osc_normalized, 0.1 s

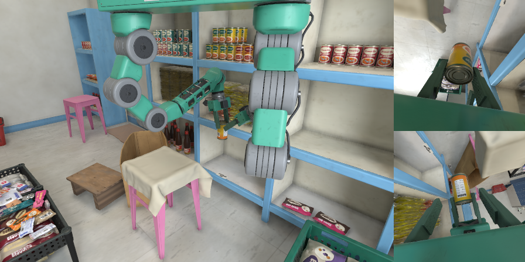R 291 -59 627, 37 67 -64, -87 49 0, 84. L 320 -3 607, -13 -23 -96, 87 -49 0, 52. Base. Camera -718 -286 1028, 85 35 -38, 37 -93 -1

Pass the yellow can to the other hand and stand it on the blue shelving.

[0.000, 0.000, 0.000, 0.000, 0.000, 0.000, -0.62, 0.000, 0.000, 0.000, 0.000, 0.000, 0.000, 0.23, -0.038, -0.064, 0.000]
